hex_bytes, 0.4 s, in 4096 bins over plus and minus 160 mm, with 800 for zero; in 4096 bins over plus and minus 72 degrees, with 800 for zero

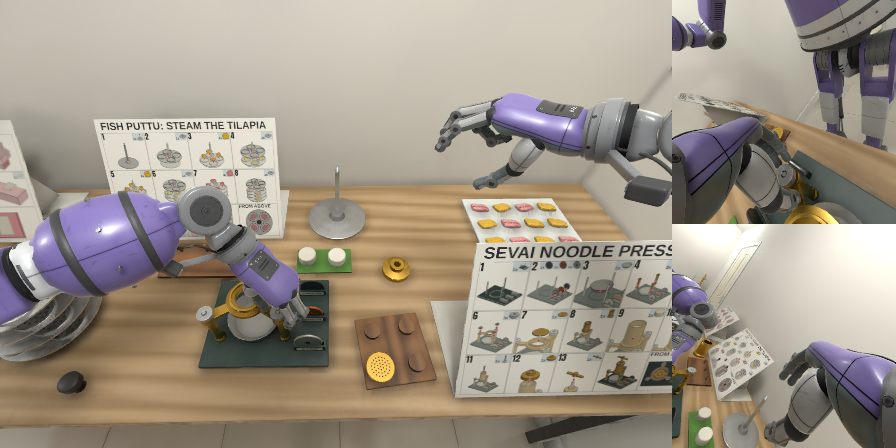R 183 259 352, -39 86 32, -66 -50 56, 60, tips 15 10 124, 24 85 125, 7 85 125, -10 40 66. L -104 498 239, -1 100 0, -90 -1 44, 38, tips 15 -20 124, 24 -73 125, 6 -73 125, -10 -40 63. Base. Head 0 48. Camera 621, 0 74 67, 100 0 0

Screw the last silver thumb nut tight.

8008008008008008006178008008008008008008008008008008008008047F380A7F48032EF9BE8047F37FD8008008008008008008007F881C800800800800800
